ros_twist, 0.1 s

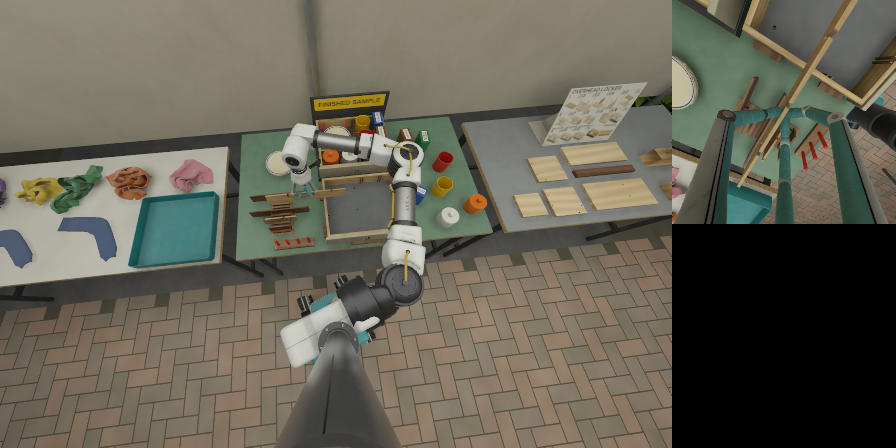R 545 -123 190, 2 0 -100, -94 34 -2, 2, tips 0 -10 199, 5 4 198, -4 5 198. Base. Camera 46 -31 1082, 32 -16 -93, -44 -90 0

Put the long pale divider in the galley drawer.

twist: {linear: {x: -0.132, y: -0.191, z: -0.009}, angular: {x: 0.00, y: 0.00, z: 0.00}}
gripper: {position: 0.000}
thumb: {thumb_x: 0.000, thumb_y: 0.000, thumb_z: 0.000}
index: {index_x: 0.000, index_y: 0.000, index_z: 0.000}
middle: {middle_x: 0.000, middle_y: 0.000, middle_z: 0.000}
cmd_vel: {linear: {x: 0.000, y: 0.000}, angular: {z: 0.00}}
